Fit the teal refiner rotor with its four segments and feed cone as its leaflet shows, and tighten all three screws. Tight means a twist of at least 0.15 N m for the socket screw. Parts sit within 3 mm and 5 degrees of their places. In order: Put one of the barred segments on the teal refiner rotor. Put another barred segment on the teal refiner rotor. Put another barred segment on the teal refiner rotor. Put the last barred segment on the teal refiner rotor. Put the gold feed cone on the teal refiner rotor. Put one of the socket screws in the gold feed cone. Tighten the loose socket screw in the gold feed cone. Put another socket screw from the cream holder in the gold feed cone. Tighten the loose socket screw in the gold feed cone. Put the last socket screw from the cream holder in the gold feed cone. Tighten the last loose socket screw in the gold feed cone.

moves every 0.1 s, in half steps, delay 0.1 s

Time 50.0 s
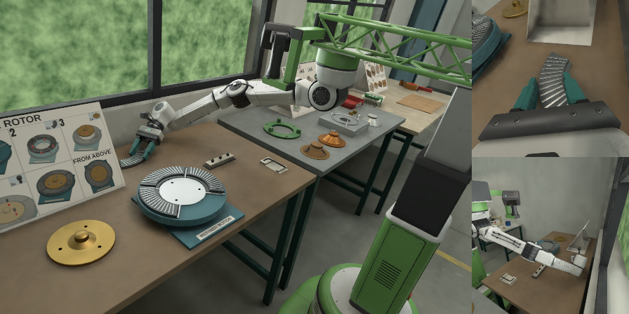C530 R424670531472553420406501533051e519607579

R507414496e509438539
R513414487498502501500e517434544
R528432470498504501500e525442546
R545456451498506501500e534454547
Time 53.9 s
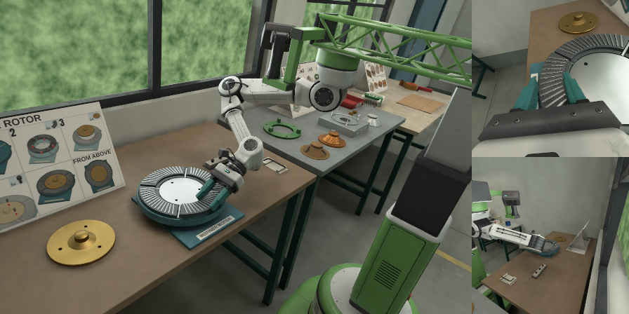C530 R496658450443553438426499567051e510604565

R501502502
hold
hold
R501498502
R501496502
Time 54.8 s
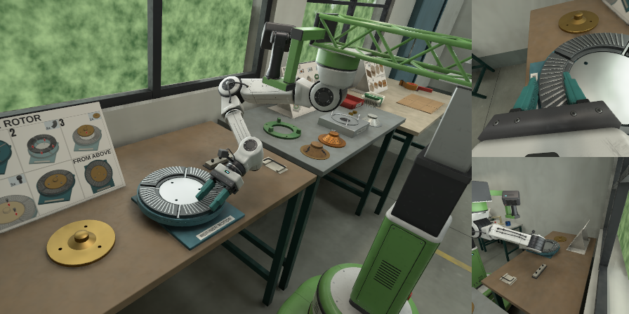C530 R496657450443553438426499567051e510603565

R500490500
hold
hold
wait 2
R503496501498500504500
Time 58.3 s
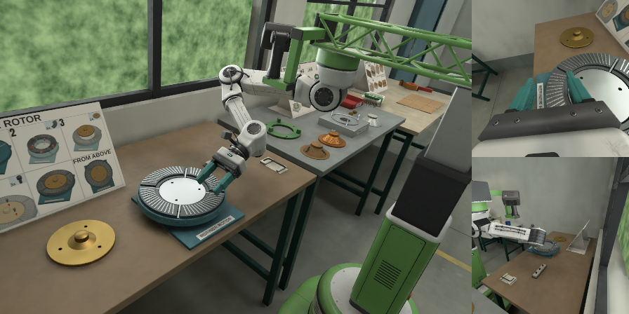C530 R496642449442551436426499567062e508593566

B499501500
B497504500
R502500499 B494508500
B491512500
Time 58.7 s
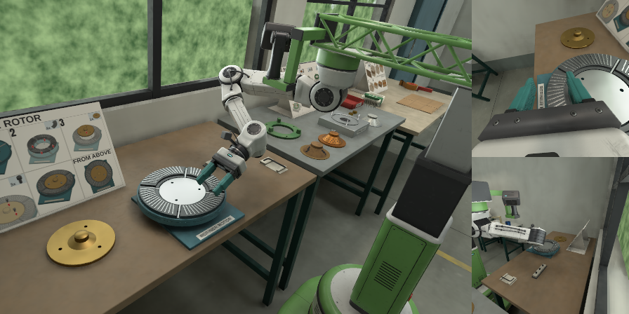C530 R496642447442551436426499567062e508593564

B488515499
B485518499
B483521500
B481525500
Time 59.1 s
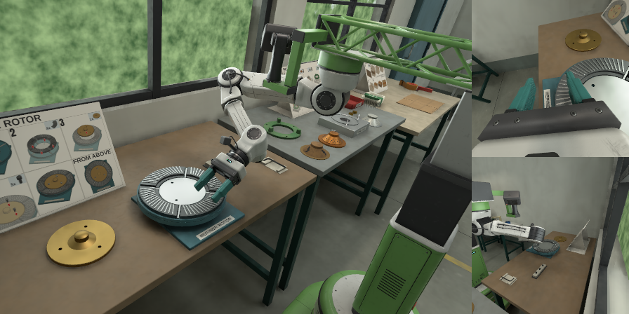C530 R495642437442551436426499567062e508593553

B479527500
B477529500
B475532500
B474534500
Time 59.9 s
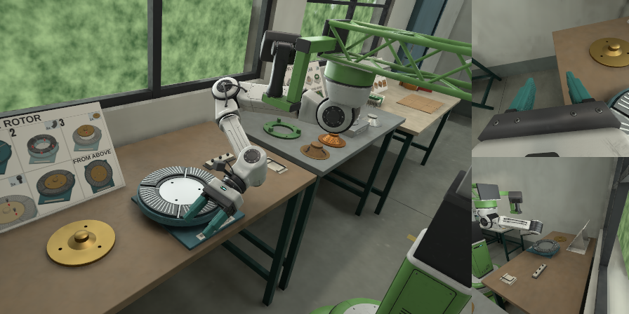C530 R492642399442551436426499567062e505593516

B469540500
B469540500
B469540500
B469540500
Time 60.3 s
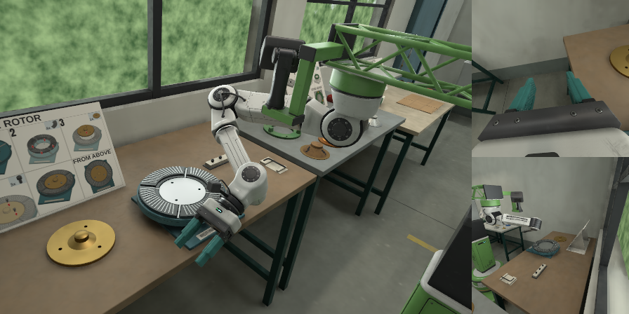C530 R490642376442551436426499567062e503593493

B470539500
B471538500
B471536500
B472535500
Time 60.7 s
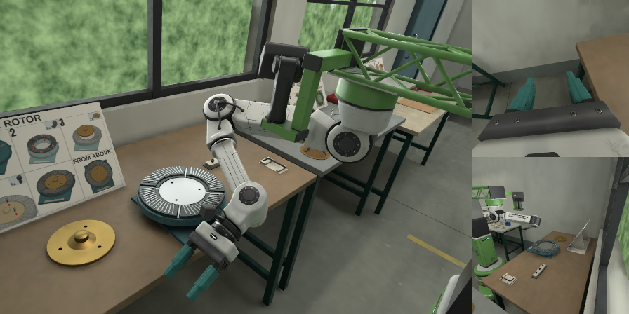C530 R489642355442551436426499567062e501593471

B474533500
B476531500
B478529500
B480526500
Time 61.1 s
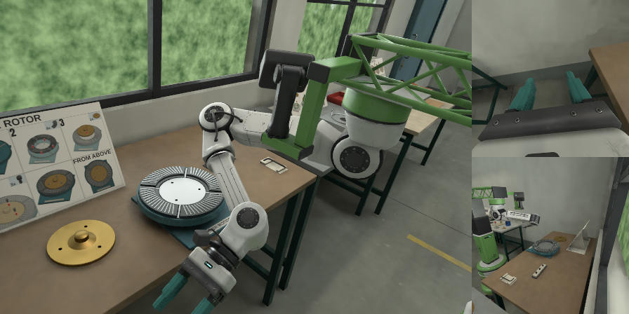C530 R487642337442551436426499567062e500593453

B481523500
B484521500
B487518500
B489514500
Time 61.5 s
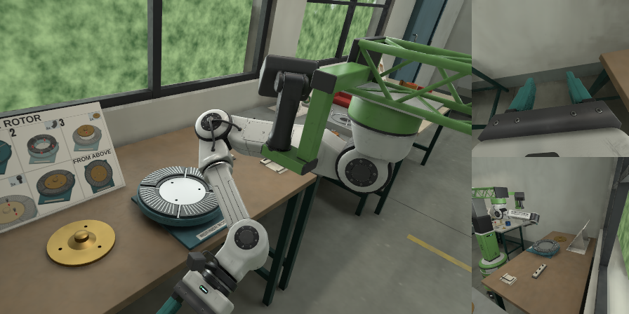C530 R486642325442551436426499567062e499593442

B491510500
B494507500
B497504500
hold
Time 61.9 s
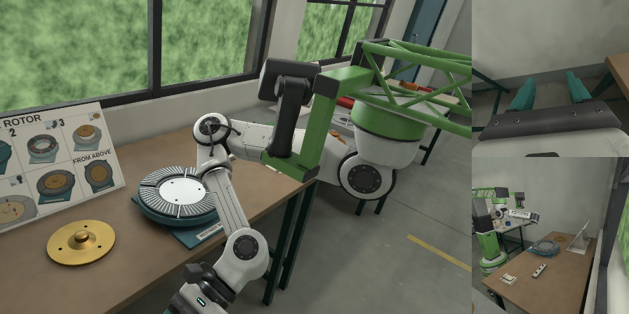C530 R486642321442551436426499567062e499593437

hold
hold
R493500507500504500490
R485500517500510500500
R472500533500520500500
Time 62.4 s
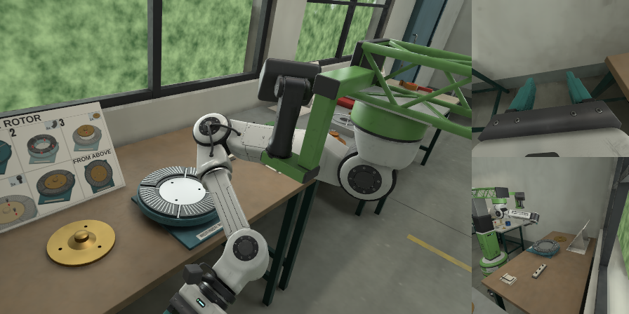C530 R485642322441551438427499569062e499593438

R462502547500528500500
R454502557500534500500
R448502563500536500500
R447502564500538500500
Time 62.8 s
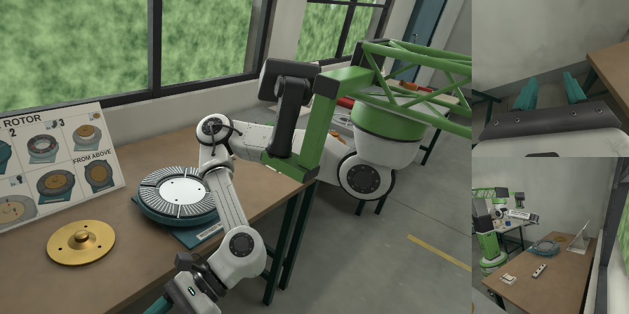C530 R476642332429551452444500583052e501595442

R448504566502538499500
R449504565502538499500
R448502566500538500500
R448502566500538500500
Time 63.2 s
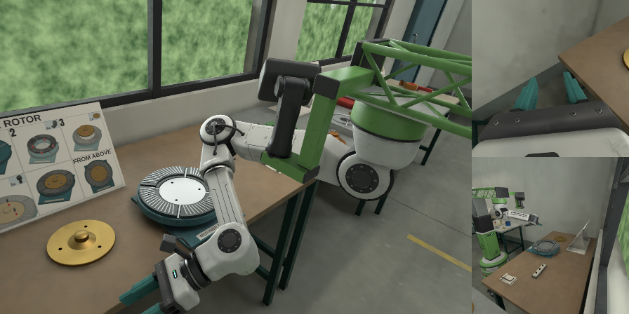C530 R465643347419552473469500595052e503597445

R450502566500538500500
R452502565500538500500e502504503
R450504566500538500500
R452502565500538500500
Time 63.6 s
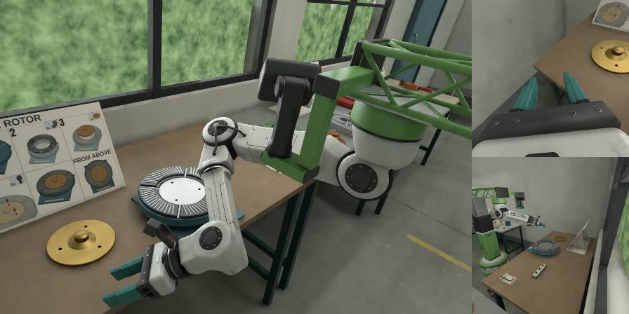C530 R454644361414552497497500600052e504599446

R453502567500538500500
R453502567502538499500
R455502566500538500500
R455502563500538500500
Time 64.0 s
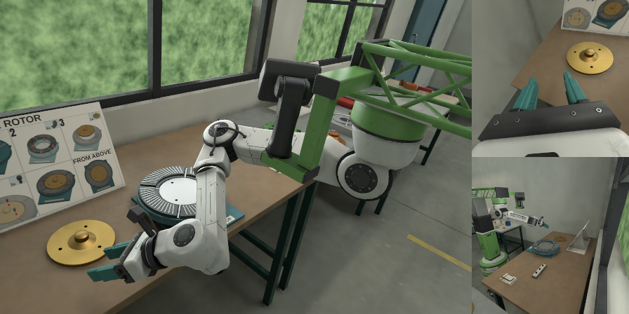C530 R443644376418552522525500597052e505601446

R455504566500538500500
R455502566500538500500
R457502565500538500500e493502486
R457502562500536500500
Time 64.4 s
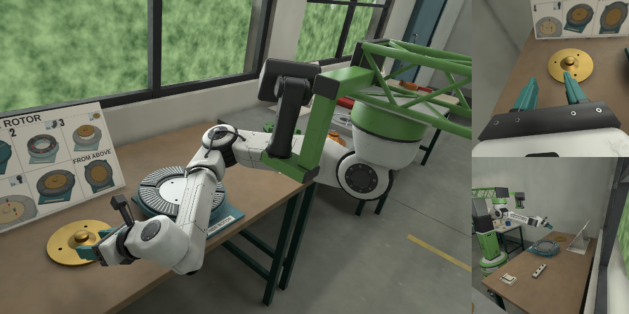C530 R433645390427553544552500586052e504603443

R457502562500536500500
R458502564500538500500
R458500564500538500500
R459504561500536500500
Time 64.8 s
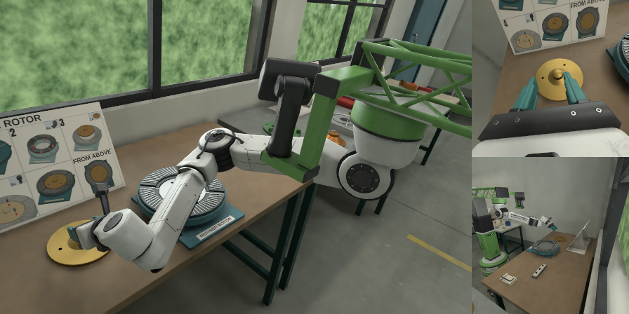C530 R424646404442553562574500568052e502604438

R462508559500534500500
R469518547500530500500
R475528535500522500500
R484536520500512500500
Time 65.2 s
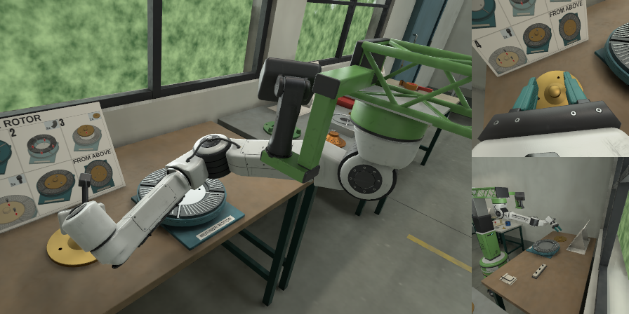C530 R416649416460553574588500548052e499607431

R494538509501506502500
R498530501
R500516500
hold
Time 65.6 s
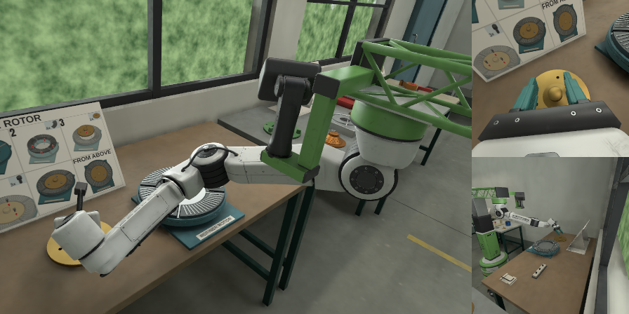C530 R414656418463553577590500544052e499610428

hold
hold
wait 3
R501500497
hold
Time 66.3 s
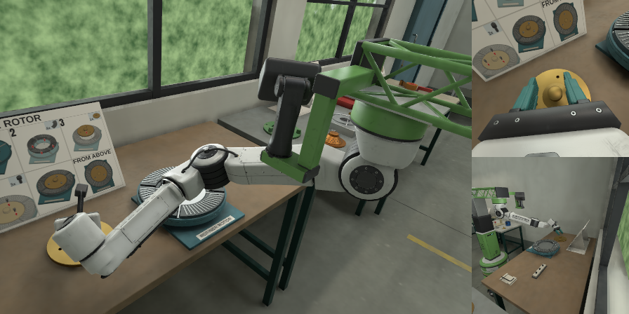C530 R414657418463553576590500544052e499610428

hold
hold
R500508500e500498500
R501518502e499500498
R503530501497498499500
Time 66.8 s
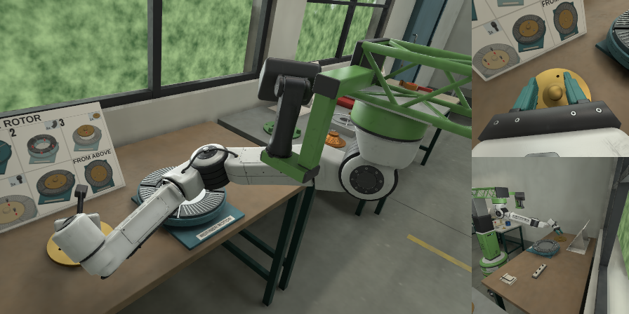C530 R414658418463553576590500544052e499610428

R504538499
R503538501
R500530500
R500520500
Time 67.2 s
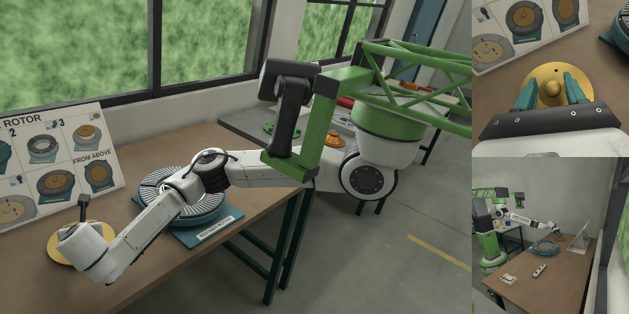C530 R415666418462554575589500545052e500614427

R502512499
hold
R500500500
R500498500500500500471
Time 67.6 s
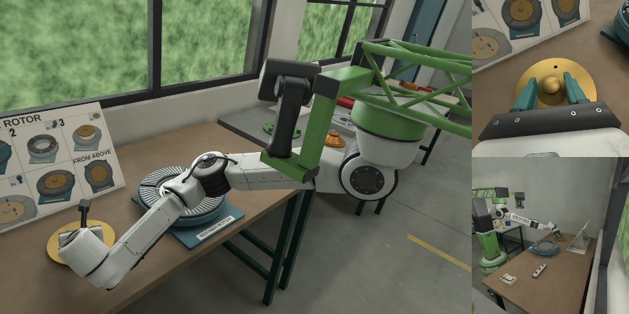C530 R415668418462554575589500545052e500615426

hold
hold
R500500500
hold
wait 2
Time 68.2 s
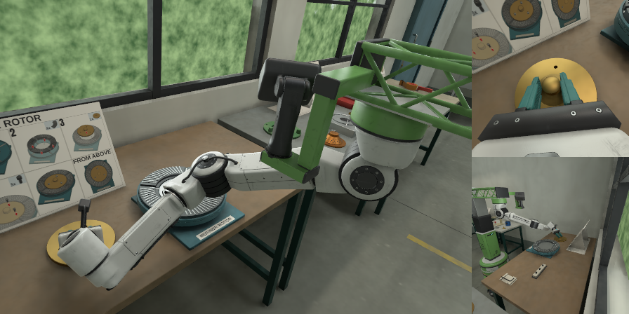C530 R415668418462554575589500545035e500615426

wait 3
R500492500
R500480500
R500452500
R501428502
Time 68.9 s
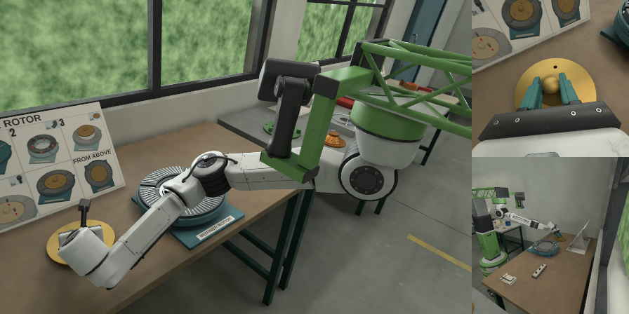C530 R415666418462554575589500545035e500613428

R510416508501498502500
R519416518501494502500
R538436535501490502500e526470576
R556462552503484501500e544478596
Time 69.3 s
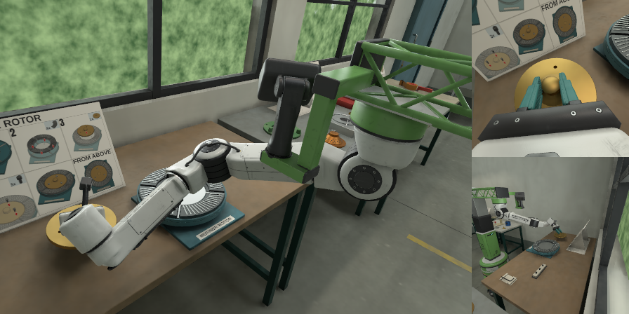C530 R418649420459554574588501548035e503606439

R569482565503480501500e562484608
R575490570500478500500
R580494574500478500500
R582494573502478499500
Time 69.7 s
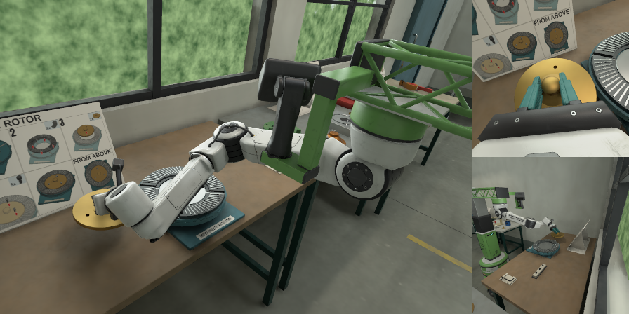C530 R433646434448554566579501561035e519603463

R581496571502478499500
R581496571501478502500e617472586
R582496573501478502500e626466577
R581496571500478500500e632464566
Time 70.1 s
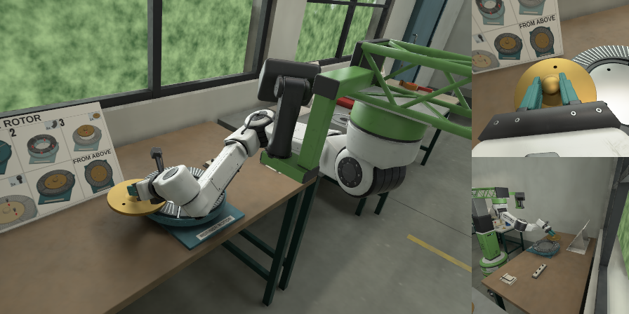C530 R450646450437554557567501574035e544598482

R581494571500478500500
R580494570501478502500
R571500561503480501500
R559506550502484499500
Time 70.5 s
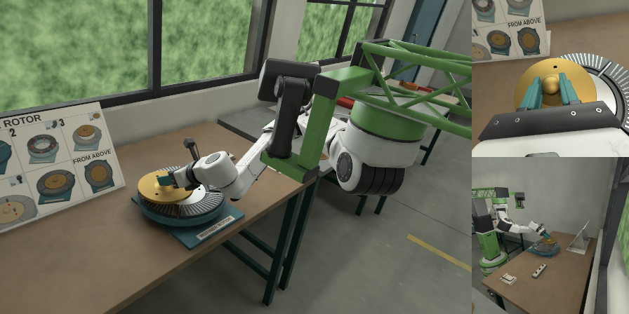C530 R467646465429554545554501584035e574590491

R538512532500490500500
R521516517500494500500
R509514506
R504508502
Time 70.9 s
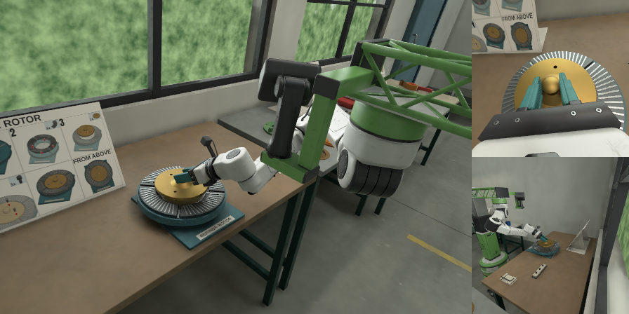C530 R474649471426554540548500588035e584590491

R503502501
R502498499501500502500
hold
hold
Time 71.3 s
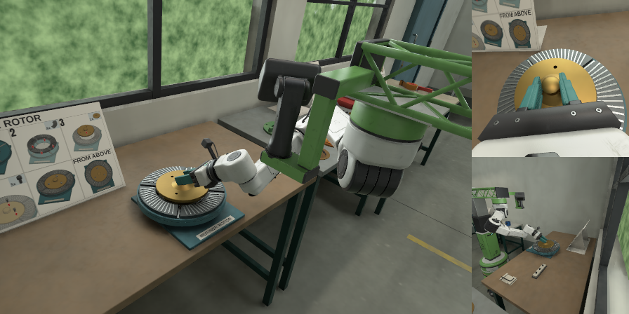C530 R475650471426554540548500588035e585591491

R500496500
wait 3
R502498499
R502502499
R503506501498500501500
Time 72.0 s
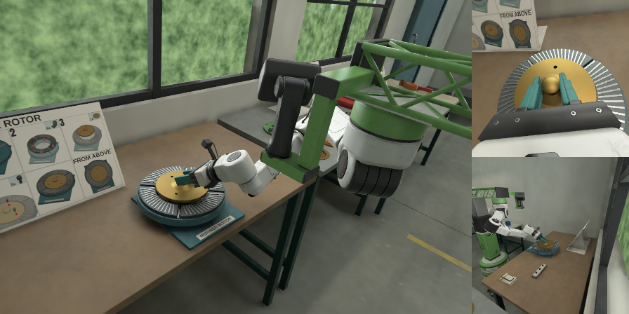C530 R475651471426554540548500588035e585592491

R503508501
R501506502
R500506500
R502504499
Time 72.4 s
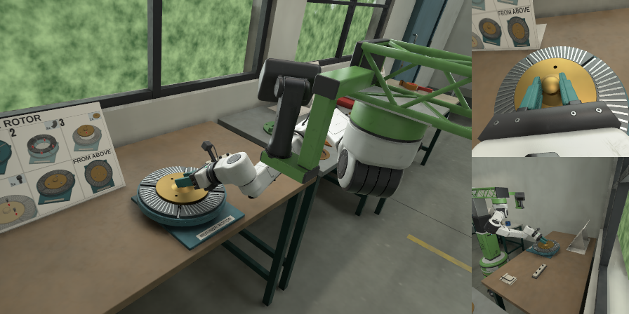C530 R475653471426554540548501588035e585593491

R502502499
R502500499
hold
hold
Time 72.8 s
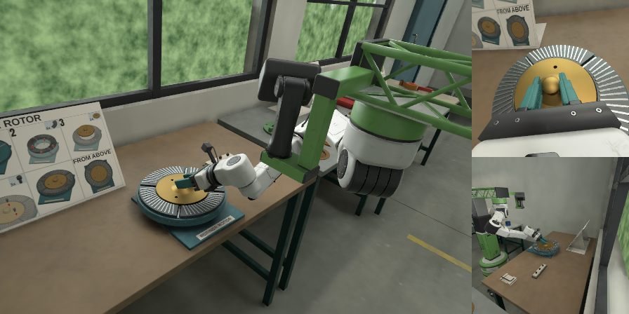C530 R475654471426554540548500588035e585594491

R500500500499500498514
hold
R500500500498500501500
hold
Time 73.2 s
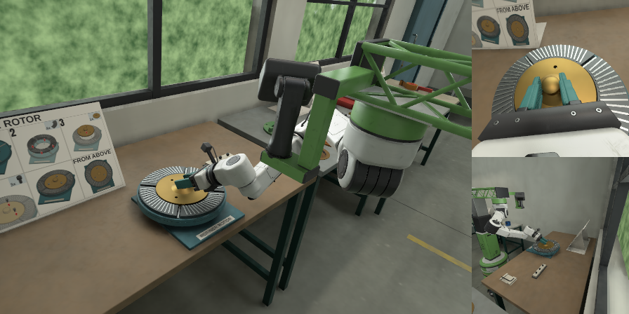C530 R475654471426554540548500588036e585594491

hold
hold
hold
hold
R502494499
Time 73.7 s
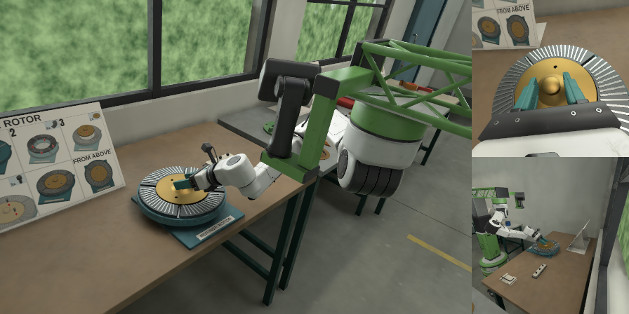C530 R475654471426554539548501588049e585594491

R502486499
R501472502
R502460506499502498475
R504458517496506493500
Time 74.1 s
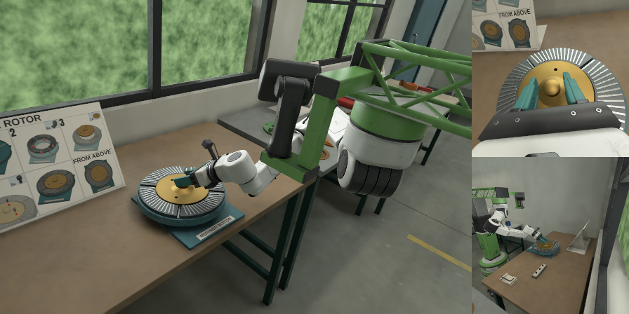C530 R475649472426555540548501588049e585589491

R510466529494508487500
R517482547489514483500
R521498561487518480500
R523508567485520477500
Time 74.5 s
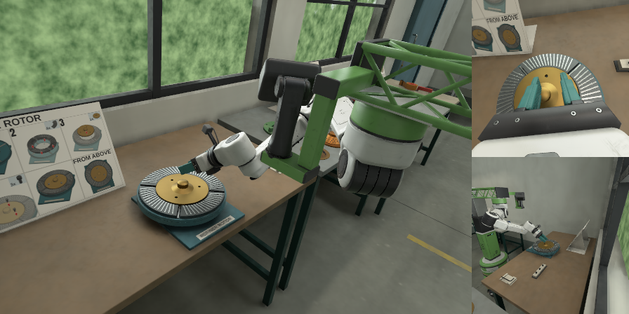C530 R478645482437566542557502582031e586575491

R524512568483522475500
R525514570482522476500
R525512570481522479500
R525510567480522480500
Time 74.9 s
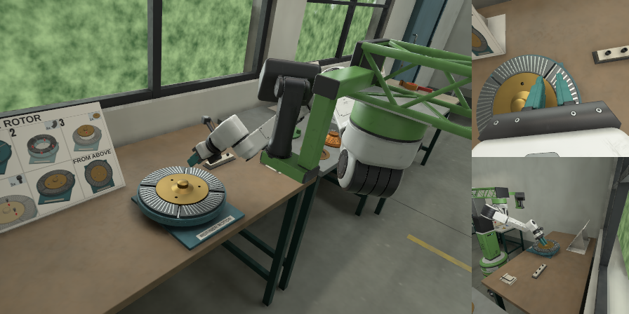C530 R483648497457580541569501572024e583563490

R524510566480522480500e487476494
R524510566478522481500e486490497
R525512567478522481500e486502500
R524508566476522482500e488514503
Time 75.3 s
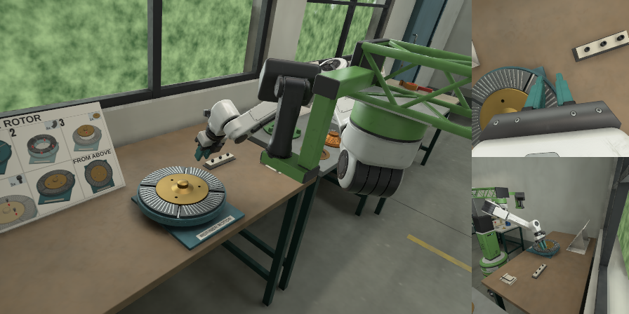C530 R488650512475591532580501560024e581559489

R526512564475522483500e482522505
R525510563475522483500
R522510562476522485500
R521510561476522485500
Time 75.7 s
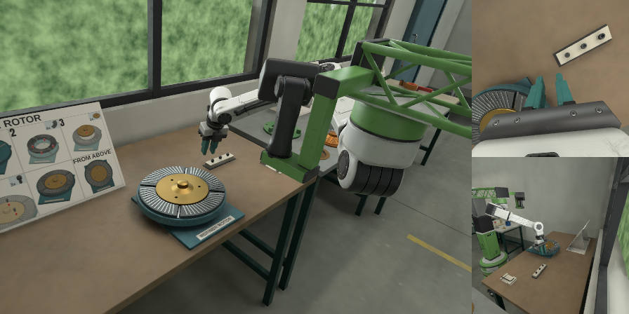C530 R493653526490598517589501545024e575564490

R521512558475520488500
R517522547480518492500
R513532537486514493500
R507538522491508494500e466534496
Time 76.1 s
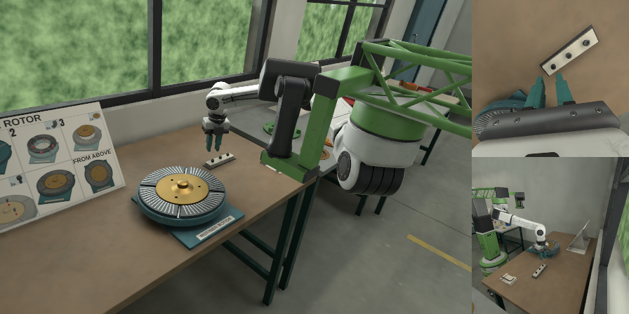C530 R497658536499600501594501533024e567574490

R504538509496504498500
R502526503
R501514502
hold
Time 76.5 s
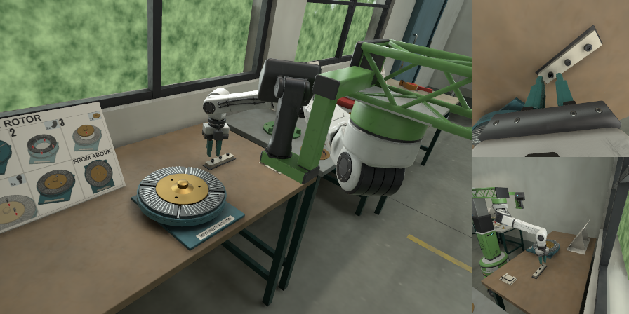C530 R498664537500600499595500531024e564578490

R500500500
hold
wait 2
R500506500
R502514499
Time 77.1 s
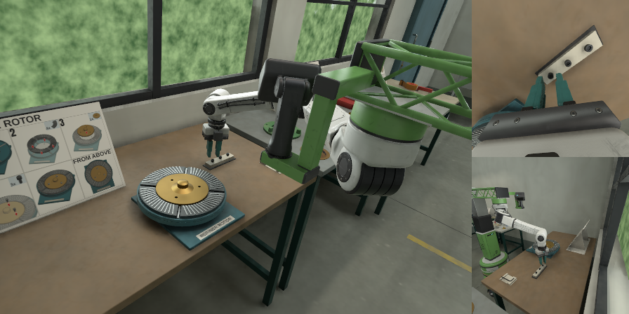C530 R498664538500600500595500531024e564579490

R502520499
R502522499
R499518498
R500512500
